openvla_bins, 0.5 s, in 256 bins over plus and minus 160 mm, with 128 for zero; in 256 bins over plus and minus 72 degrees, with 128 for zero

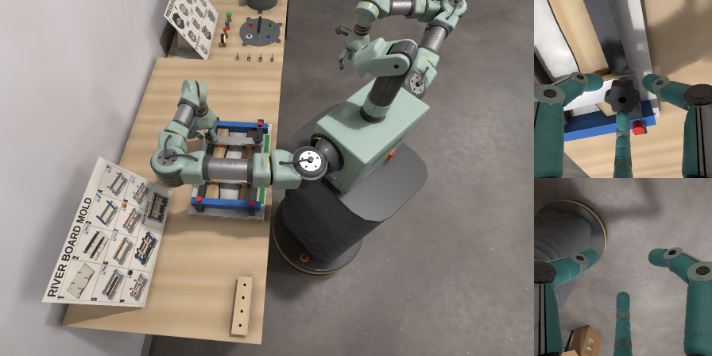R 356 -488 1153, 1 44 90, 91 -37 17, 64, tips 0 -40 147, 35 20 147, -35 20 146. L -231 -171 1084, 2 43 90, -99 15 -5, 51, tips 0 33 147, 29 -17 147, -29 -17 147. Base. Camera 1002, -1 -43 -90

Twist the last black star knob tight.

128 128 128 128 128 128 115 128 128 128 128 128 128 128 128 128 128 128 128 127 92 53 90 128 128 128 128 128 128 128 128 128 128 128 128
